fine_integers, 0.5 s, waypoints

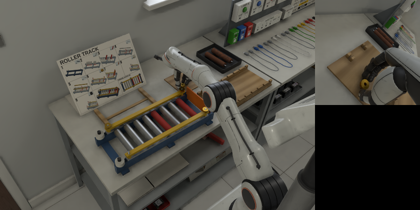R 821 -302 31, 0 1 -100, 26 -97 -1, 32, tips 21 40 176, 34 93 178, 9 93 178, -14 57 93, -30 55 85. Base. Camera -126 562 1106, 58 -42 -70, -59 -81 0
82146,-30203,3118,-31063,-4121,41,3201,2139,3957,17618,3385,9295,17782,878,9280,17750,-1368,5689,9319,-3015,5546,8463,0,0,0

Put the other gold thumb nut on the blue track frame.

81486,-28062,3068,-31332,-4188,-131,2644,2129,4220,17573,3368,9092,17784,880,9140,17751,-1426,5698,9352,-2991,5513,8438,0,-11,-1
